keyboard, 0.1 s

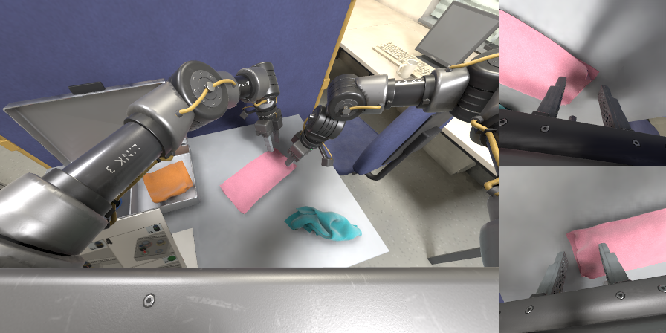R 156 547 399, -20 97 14, -74 -6 -67, 46. L 91 549 472, 26 94 -22, 53 6 85, 47. Base. Head 0 56. Camera 596, 0 83 56, 100 0 0

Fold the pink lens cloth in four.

R> f4 w1 z3 L> d1 f4 z5
